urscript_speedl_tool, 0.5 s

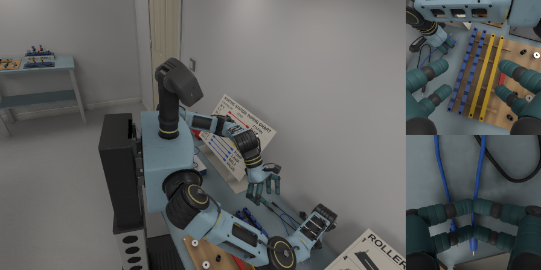R 496 858 449, 0 100 0, 100 0 9, 0, tips 19 -5 109, 19 6 109, -19 6 108, -19 -6 108. L 283 585 467, 45 77 -45, -71 0 -70, 56, tips 19 36 119, 19 -36 119, -19 -36 119, -19 37 119. Base. Camera 862, 5 58 81, 100 -9 0

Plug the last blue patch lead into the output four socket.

speedl(in_tool([0.000, 0.000, -0.011, 0.00, 0.00, 0.00]), a=5) # right
rq_move(255) # right
set_thumb([0.000, -0.004, 0.002]) # right
set_index([0.000, 0.004, 0.004]) # right
set_middle([0.000, 0.004, 0.002]) # right
set_ring([0.000, -0.004, 0.002]) # right
speedl(in_tool([0.000, 0.000, 0.000, 0.00, 0.00, 0.00]), a=5) # left
rq_move(126) # left
set_thumb([0.000, 0.000, 0.000]) # left
set_index([0.000, 0.000, 0.000]) # left
set_middle([0.000, 0.000, 0.000]) # left
set_ring([0.000, 0.000, 0.000]) # left
set_base([0.000, 0.000, 0.000])
